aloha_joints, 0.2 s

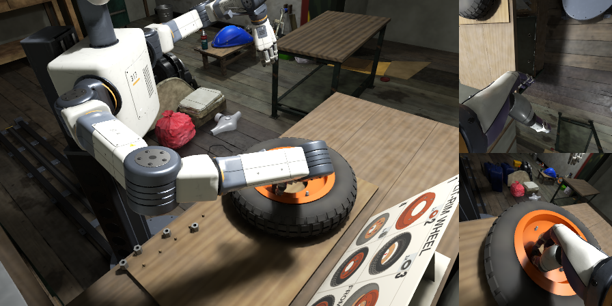R joints 92 44 -103 74 134 -79 -69, 534 -215 80, -26 -4 -96, -11 99 -1, 2, tips 7 36 123, 16 60 125, 7 45 63, -10 43 56, -22 42 51. L joints 91 69 -70 112 82 -108 -41, 460 407 226, 4 73 -69, -27 67 70, 96, tips 15 12 123, 21 -105 124, 4 -106 125, -13 -107 121, -28 -104 103. Torso joints 657. Base. Camera 543 -835 700, -15 77 -62, 99 14 -7
[1.587, 1.197, -1.219, 1.946, 1.439, -1.887, -0.709, 1.00, 0.015, 0.012, 0.123, 0.021, -0.105, 0.124, 0.004, -0.106, 0.125, -0.013, -0.107, 0.121, -0.028, -0.104, 0.103, 1.612, 0.769, -1.802, 1.298, 2.347, -1.386, -1.208, 0.02, 0.007, 0.036, 0.123, 0.016, 0.060, 0.125, 0.007, 0.045, 0.063, -0.010, 0.043, 0.056, -0.022, 0.042, 0.051, 0.657, 0.000, 0.000, 0.000]

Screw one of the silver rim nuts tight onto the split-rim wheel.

[1.587, 1.196, -1.219, 1.945, 1.439, -1.886, -0.709, 1.00, 0.015, 0.012, 0.123, 0.021, -0.106, 0.124, 0.004, -0.106, 0.125, -0.012, -0.107, 0.121, -0.028, -0.104, 0.102, 1.603, 0.728, -1.790, 1.245, 2.343, -1.459, -1.285, 0.03, 0.007, 0.034, 0.123, 0.017, 0.062, 0.125, 0.007, 0.045, 0.063, -0.010, 0.043, 0.056, -0.021, 0.041, 0.051, 0.657, 0.000, 0.000, 0.000]
